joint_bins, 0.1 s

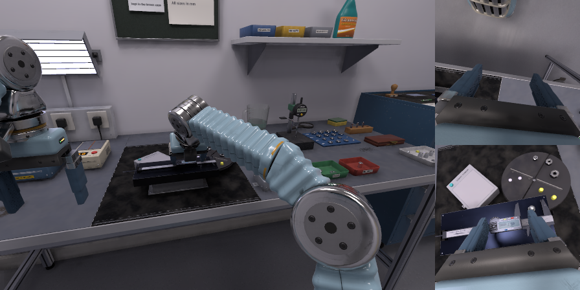R joints -20 29 19 64 -49 67 -142, 647 -61 901, 64 0 -77, 0 -100 0, 76. L joints -25 12 0 60 -20 115 17, 425 203 959, 0 0 -100, 0 100 0, 94. Torso joints 255. Camera 63 -20 1194, 89 -21 -40, -22 -97 0

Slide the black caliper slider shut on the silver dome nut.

129 127 128 129 129 127 127 206 128 128 128 128 128 128 128 255 128
